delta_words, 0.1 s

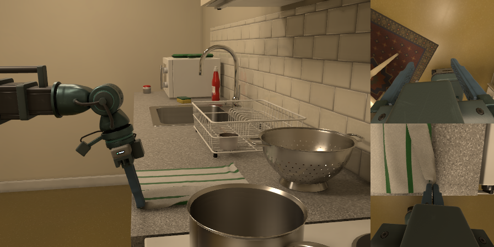R -106 340 734, 26 97 -2, 6 -4 -100, 2. L -1076 347 1416, 0 100 0, 99 0 14, 80. Camera 361, 0 22 98, 100 1 0

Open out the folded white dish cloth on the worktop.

R down 3 near 1 tipaway 2 ccw 1 tipleft 3 close 1 L right 0
